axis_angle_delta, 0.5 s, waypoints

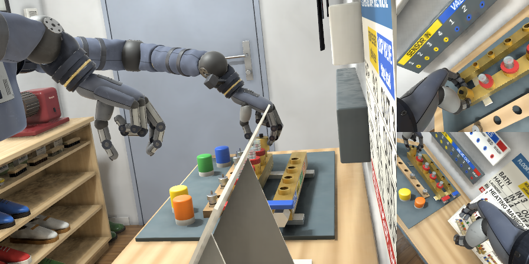R 458 -217 215, 1 0 -100, 98 20 1, 46, tips 15 16 124, 24 77 125, 6 77 125, -10 40 66, -21 39 59. L 661 220 98, -1 1 -100, -99 17 1, 27, tips 17 -26 124, 23 -69 125, 6 -68 125, -10 -41 57, -22 -41 52. Base. Camera 688 -990 399, -15 97 -21, 98 12 -14

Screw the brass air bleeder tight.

right position: 0.0 0.0 0.0; gripper: 4.5; thumb: 0.0 0.0 0.0; index: 0.0 0.0 0.0; middle: 0.0 -0.1 0.0; little: 0.0 0.0 0.0
left position: 0.1 0.0 0.0; rotation: -0.02 0.00 -1.00 33.4; gripper: 1.2; thumb: -0.5 -0.9 -0.2; index: 0.0 0.5 -0.1; middle: 0.0 0.4 -0.1; ring: 0.0 -0.1 -0.1; little: 0.0 -0.1 -0.1
base: 0.0 0.0 0.0
